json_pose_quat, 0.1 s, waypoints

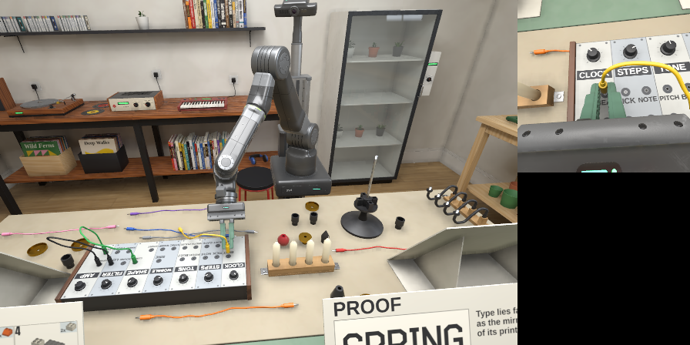R 585 -325 98, 71 1 -71, 1 -100 0, 10. Base. Camera 1173 -258 668, -87 4 -49, 6 100 -2
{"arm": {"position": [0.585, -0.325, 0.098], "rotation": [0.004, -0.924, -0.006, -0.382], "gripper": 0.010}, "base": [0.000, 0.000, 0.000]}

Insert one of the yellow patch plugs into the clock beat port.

{"arm": {"position": [0.585, -0.326, 0.092], "rotation": [0.003, -0.924, -0.001, -0.381], "gripper": 0.000}}
